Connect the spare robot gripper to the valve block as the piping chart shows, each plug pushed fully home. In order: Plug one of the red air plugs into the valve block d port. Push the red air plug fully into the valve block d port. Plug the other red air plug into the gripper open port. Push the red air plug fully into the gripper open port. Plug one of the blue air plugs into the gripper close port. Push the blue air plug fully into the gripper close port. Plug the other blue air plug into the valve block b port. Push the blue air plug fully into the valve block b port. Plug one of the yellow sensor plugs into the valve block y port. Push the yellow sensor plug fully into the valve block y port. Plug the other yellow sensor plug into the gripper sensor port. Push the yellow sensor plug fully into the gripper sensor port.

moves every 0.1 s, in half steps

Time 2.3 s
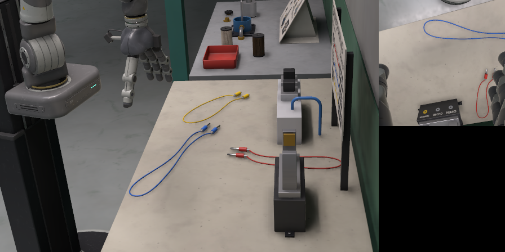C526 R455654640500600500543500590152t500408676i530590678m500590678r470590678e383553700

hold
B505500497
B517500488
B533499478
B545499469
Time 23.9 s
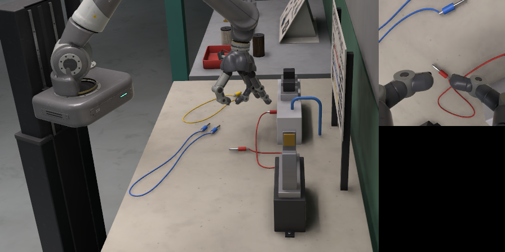C526 R518700702481597486583523550021t500476658i530625657m500521660r470622659e456572699

R519520456535442523500
R522524453538442522500
R525528452541442521500
R528534456543444518500
R529542457542448515500
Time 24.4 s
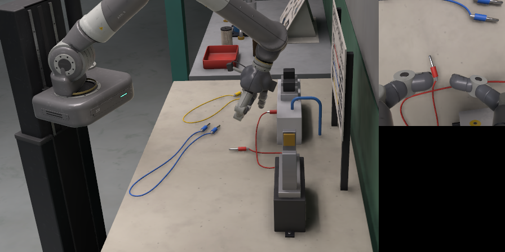C526 R524706690462593504538511592021t500476658i530625657m500521660r470622659e471588681

R525548461539454512500
R519552472530466507500
R512546481518480505500
R505536494508490502500
R501524498
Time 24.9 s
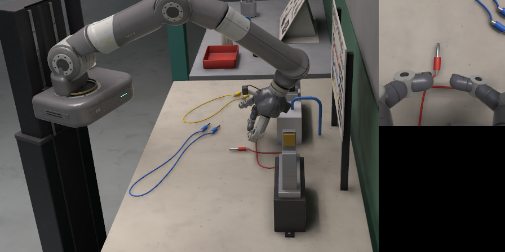C526 R529718683451586515506486599021t500476658i530625657m500521660r470622659e481607672

R498514499
hold
hold
hold
R490510502
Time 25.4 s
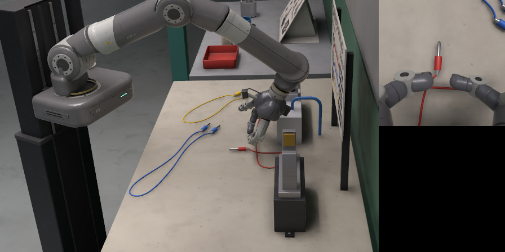C526 R529721683451586515506486599021t500476658i530625657m500521660r470622659e481607672

R480522503500502500500
R478530502
R483532502
R490532502
R496526500
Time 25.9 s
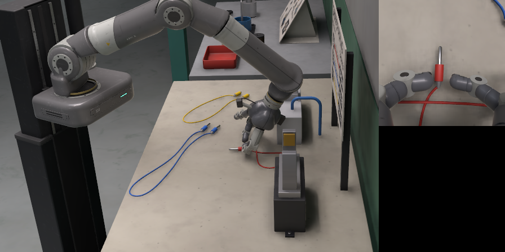C526 R525729683451586515507486599021t500476658i530625657m500521660r470622659e481609671

R498520499
R500516500
hold
R500502500
Rt500504500m500496500r500503497
Rt500505500m500495500
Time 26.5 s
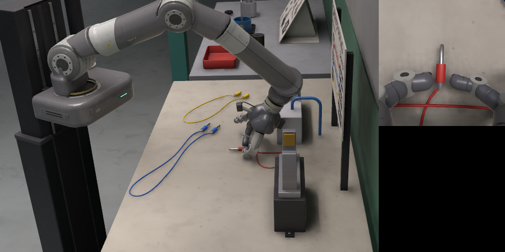C526 R525732683451586515507486599019t500477658i530625657m500520660r470622660e482611671

Rm500495500
Rt500504500m500495500r500503497
Rt500503500m500495500
Rt500503500m500495500
Rt500501500m500495500
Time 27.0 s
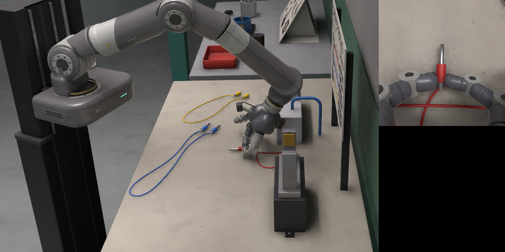C526 R525732683451586515507486599008t500482658i530625657m500513660r470621661e482611671

Rt500503498i500498501m500495497r500503497
Rt500504498i500497503m500494497r500501499
R500494500i500496504m500493496r500500499
R500486500t500505498i500492506m500492496r500499501
R500480500t500506497i500494505m500491495r500498501
R498478499i500496503r500498501
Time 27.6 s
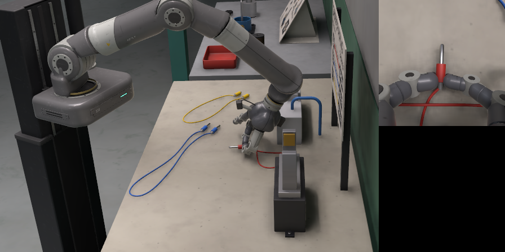C526 R525730683451586515507486599006t500483658i530614666m500512660r470617664e481609671

R498472499t500507496i500499500m500490494r500497502
R500466500i500499500m500489494r500492505
R502462501
R500462500t500508496i500502499m500487493r500492505
R500468500t500509495i500503498r500492505
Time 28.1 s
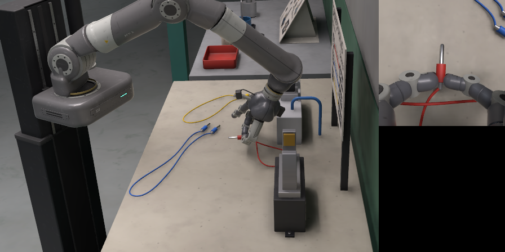C526 R525721683451586515506486599006t500483658i530607671m500512660r470608670e478603671

R500476500i500502498m500486492r500492505
R500488500i500501499r500493504
R500496500
hold
Ri500503498r500497501
hold
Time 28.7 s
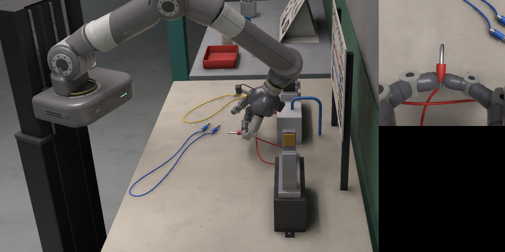C526 R525718683451586515507486599006t500483658i530604673m500512661r470597675e478602671

R499498497498504499500
R499496493494510499500r500498501
R496494482487522495500
R493492474479536493500t500510494m500485491
R492486464472548490500t500511493m500482489
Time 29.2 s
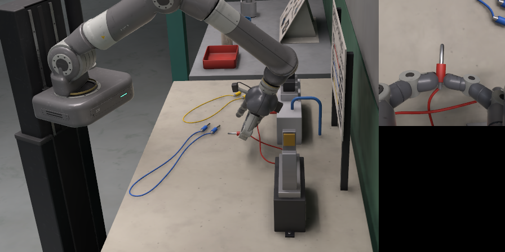C526 R524716679458590514528498596006t500483658i530604673m500512661r470595676e475597672

R492484460469556486500t500513492m500479487
R490484459471558482500t500514491m500478485
R490486459472560481500t500515491i500504497m500477485r500501499
R490488459471560478500t500516490i500505497m500476484r500502499
R491488461473560474500m500475483r500503499
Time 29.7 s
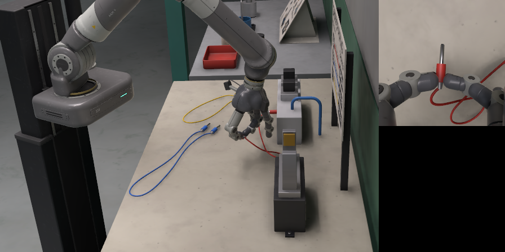C526 R523713668479597507572511568006t500483659i530604673m500512661r470595676e463581675

R491488461474562473500r500502499e455450538
R489490460475562471500t500517489m500474482e462456543
R490494463477562470500e463462544
R490496463478562468500t500518488m500473481r500499500
R491498461479560466500
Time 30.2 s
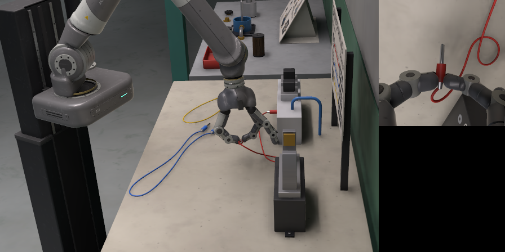C526 R521711657506599489599495514006t500483659i530608670m500512661r470597675e453570686

R492498464480558465500m500472480r500499501
R492500469482552466500
R493502471483546468500
R494504472485544469500
R495506470485546468500i500499500r500498500
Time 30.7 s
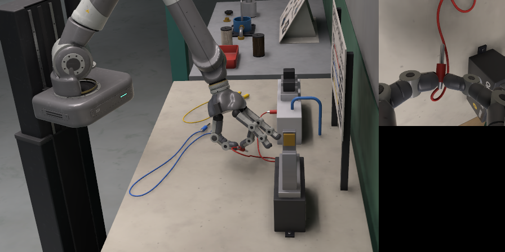C526 R519711647526591467588464469005t500483659i530608670m500512661r470596676e452570704

R493506469486546466500
R494508468486548461500
R494508463485552456500
R496510460484552453500
R496512460486550454500
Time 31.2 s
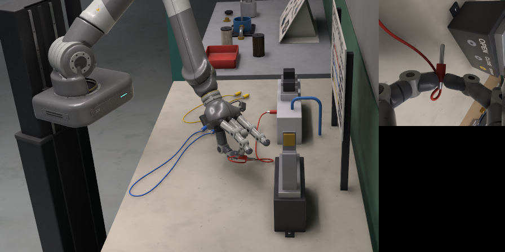C526 R518713636537571441538430439005t500483659i530601674m500512661r470594676e461585730

R499516454488546453500
R508520450490542454500
R516526452492532464500
R523526456493522474500
R523522465497512485500
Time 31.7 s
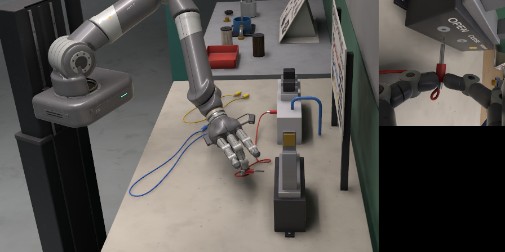C526 R522718623538555425492421439005t500483659i530601674m500512661r470594676e472609740

R522518475498504495500
R515512485m500472481
R508506493t500515490i500505497m500477485r500498501
R504502497t500512493i500504498m500482489r500495502
Rt500510494i500504497m500485491r500497502
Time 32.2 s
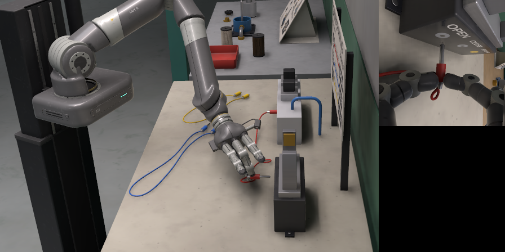C526 R525720620537554425491421439005t500483659i530604673m500512661r470591677e476613739

Ri500504498r500500501
Rr500502499
Ri500498501r500502499
R501500498
R505500498
R510500498
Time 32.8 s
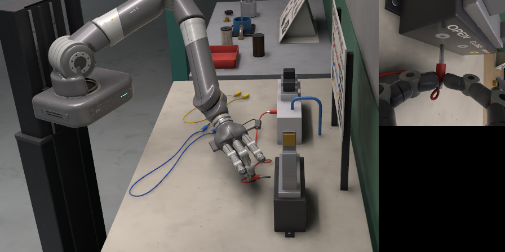C526 R526720620537554425491421439005t500483659i530603673m500512661r470593677e476614738

R513498498i500498501r500501500
R515498497
R515500497
R515502497
R520500497i500498501
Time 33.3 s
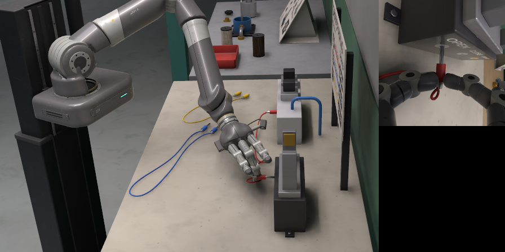C526 R530720619537554425491421439005t500483659i530601674m500512661r470594677e477616738

R520498497
R517498498t500511494m500484491
R514498498500498500500t500513492i500499500m500481488
R508500497t500514491i500499500m500478486
Rt500516490i500498500m500476484
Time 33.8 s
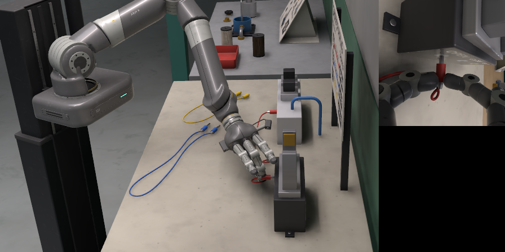C526 R533720618537554425492421439005t500483659i530599675m500512661r470594677e477617738

Rt500518489i500497501m500473482
R504500500500500500500t500518488i500497501m500472480r500500499
R503500499t500515490i500503498m500477484r500506497
R500498500t500507495i500515492m500490493r500517491
Rt500499498i500522487m500502498r500522487
R497500501t500498499i500520487m500505499r500520486
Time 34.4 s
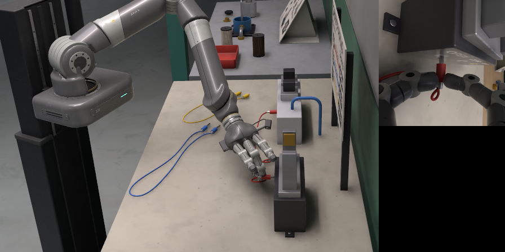C526 R533720619537554425492421439006t500483659i530606671m500512661r470605671e477617738

R488502501t500497499i500515489m500506499r500515488
R481504501t500498500m500504500r500510492
R483506498r500505496
R491508495t500503500m500498500
R498506495t500506500m500495500
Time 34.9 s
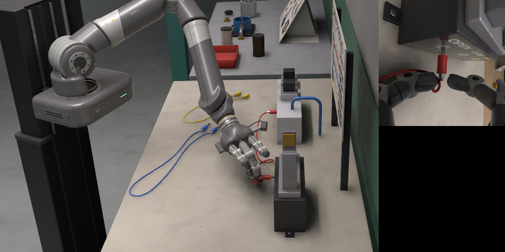C526 R530721618537554425492421439012t500481658i530623659m500517660r470625657e478616737

R500502496t500505500
R502500496t500504500m500495500
R504498497t500503500m500501500
R508498497t500499500m500499500
R514500496t500504497i500500499m500491495r500498502
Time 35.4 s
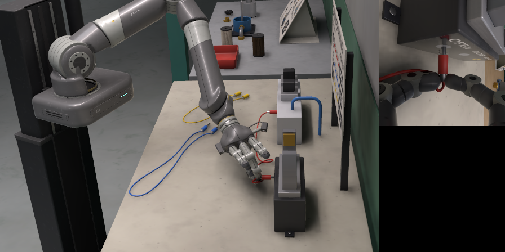C526 R530722618537554425492421439005t500485658i530623659m500514660r470625657e478616737

R518500496t500510494i500497502m500481489r500494505
R520500497t500516490i500494505m500473482r500493506
R527498496i500494505r500492506
R531498496i500495504r500492506
R529498497i500496503r500492506
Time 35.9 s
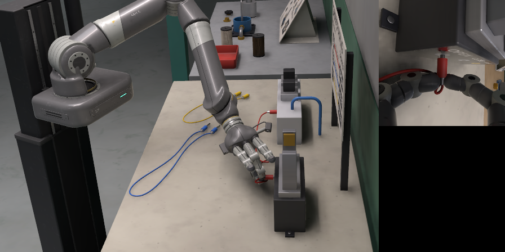C526 R533722617537554425491421439003t500485657i530613667m500512660r470616664e479618737

R519500499t500516490i500496503m500474482r500492505
R511498501r500492505
R506498501r500492505
R505498503i500498501r500492505
Rt500517490r500492504
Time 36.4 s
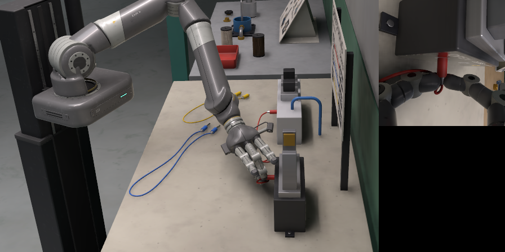C526 R534722617537554425491421439003t500485657i530608670m500512660r470603672e479618737

hold
R506498501i500497502m500473482r500495502
hold
R502498501
R496498503t500517489i500499500m500473481r500498501
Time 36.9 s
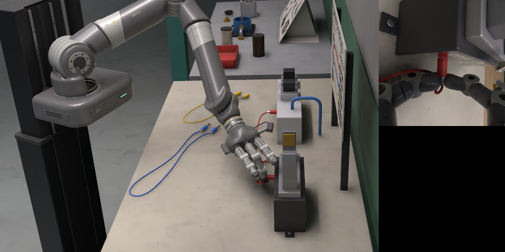C526 R534722617537554425491421439003t500486658i530605672m500512660r470596676e479618737

Rt500513491i500504497m500479485r500504498
Rt500502497i500510493m500493494r500516491
Rt500493500i500514490m500507499r500526484
Rt500491500i500514490m500510500r500522486
R495498504t500491500i500512490m500511500r500514489
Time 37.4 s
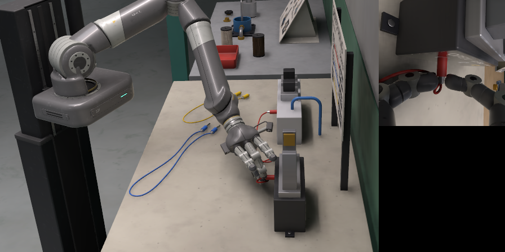C526 R534721617537554425492421439011t500481658i530617663m500516659r470619662e479618737

R492496507i500507494m500506501
R487486520t500498500m500501500r500504496
R477476535
R470468548503502499500
R467466555507504495500
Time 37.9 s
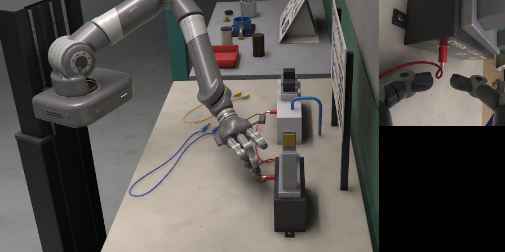C526 R529718623537555425492421439022t500476657i530624657m500521660r470621660e473612743

R469474563520510488500
R474482567533518481500
R476490571547526475500
R478494572555532472500
R480494573557536473500
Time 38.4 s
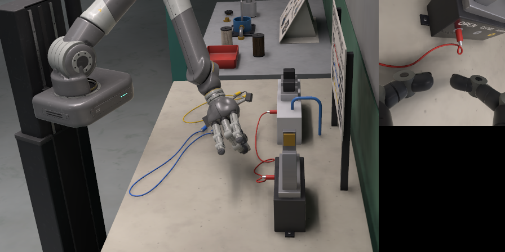C526 R521712644537571440465451420021t500476658i530624657m500521660r470621660e459587736

R482496577559538477500
R482496577560542480500
R482496574559544481500
R481498576559546486500
R482498574559546490500
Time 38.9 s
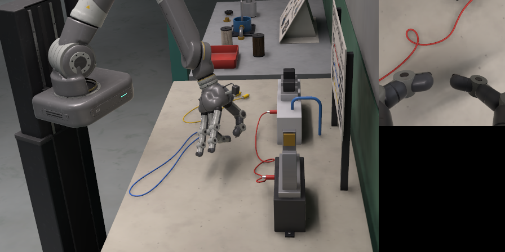C526 R514712665533590470429503430021t500476658i530624657m500521660r470621660e446569721

R483498575557548494500
R482498574557548498500
R481498576557548503500
R482498574556550505500
R483498575556550509500
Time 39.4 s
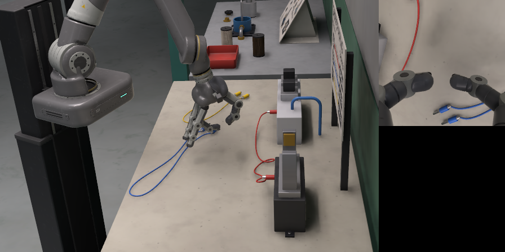C526 R509712684528596502408528473021t500476658i530624657m500521660r470621660e442565716

R483498575556548514500
R482500574554548517500
R482502574554548522500
R482508572552546525500
R484518569550542526500
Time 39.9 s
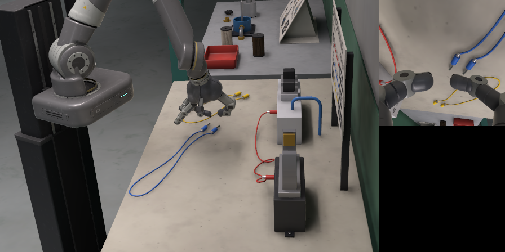C526 R503712708522589540406507534021t500476658i530624657m500521660r470621660e446567714

R488528557542532524500
R490532540531522519500
R495532522517512511500
R498528508507506504500
R499520502
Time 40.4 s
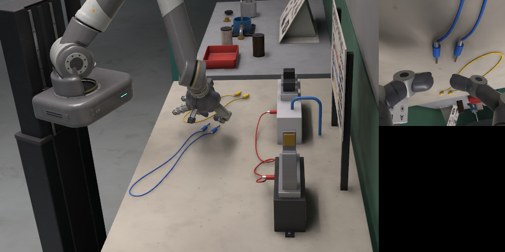C526 R500720718518581556415484551021t500476658i530624657m500521660r470621660e458576714

R500510500
R500504500
hold
hold
R499510497
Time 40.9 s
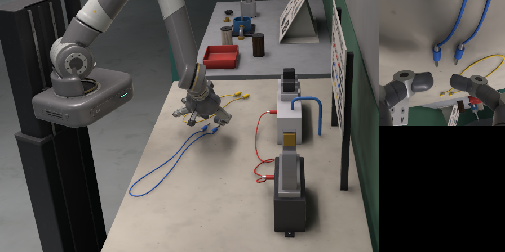C526 R500721718519581556415484551021t500476658i530624657m500521660r470621660e459577714

R499522497
R501530498500498500500
R499534497
R498532499
R500526500
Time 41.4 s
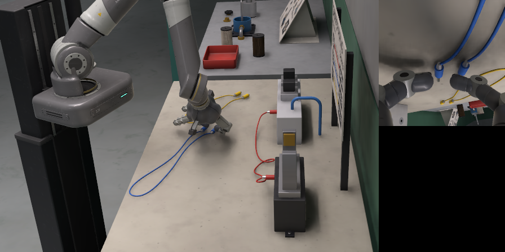C526 R500729718518581556415484550021t500476658i530624657m500521660r470621660e466583714

R501520498
R500514500
R498508499
R500502500
hold
Rt500505501m500496500r500503497
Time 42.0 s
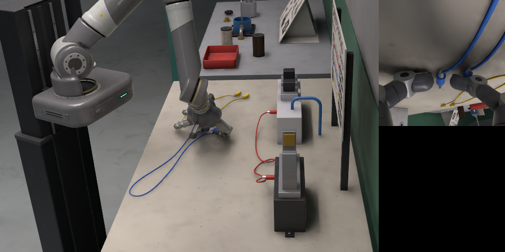C526 R500732717518581556415485550021t500477657i530624657m500521660r470621660e468586714

Rm500495500
Rm500495500
Rt500504500m500495500
Rt500503500m500495500
Rt500503500m500495500
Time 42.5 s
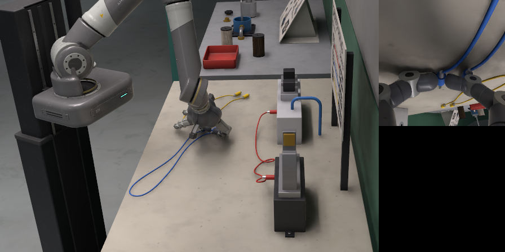C526 R500732717518581556415484550007t500483658i530624657m500513660r470620661e468586714

Rt500504500m500495500
Rt500502498i500499501m500496497
Ri500497503m500495497r500502498
R499496502t500504497i500494505m500492496r500501499
R500486500t500505498i500495504m500492496r500499500
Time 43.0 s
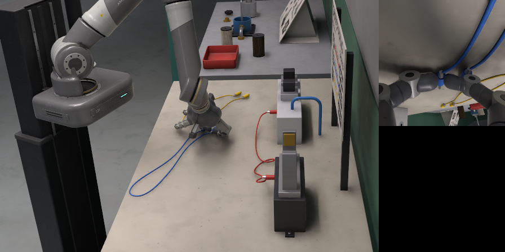C526 R500732718518581556415484550006t500483658i530620661m500513660r470619662e468586714

R500480500i500496504m500491496r500499501
R500478500t500506497i500493505m500491495r500498501
R500472500i500492506m500490495r500499501
R501466498t500507496i500492506m500489494r500497502
R499462497i500492505r500494504
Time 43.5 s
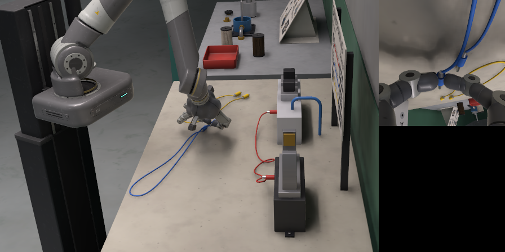C526 R500724717518581556415485550006t500483658i530610668m500512660r470614666e462580714

R498462499t500508496m500488493r500495503
R499468502i500495503m500487492r500494504
R500476500t500509495i500494503m500486492r500493504
Ri500494503r500492505
R500496500i500494503
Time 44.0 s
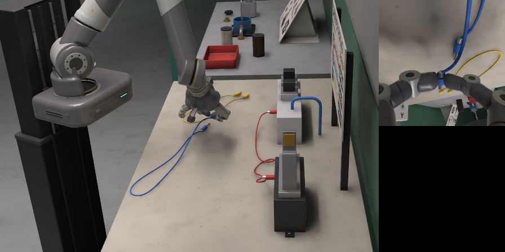C526 R500717717518581556415484550006t500483658i530601674m500512660r470603673e456574713

Ri500494503r500495503
hold
R501500498
R502500492502502501500
R501500480502506501500
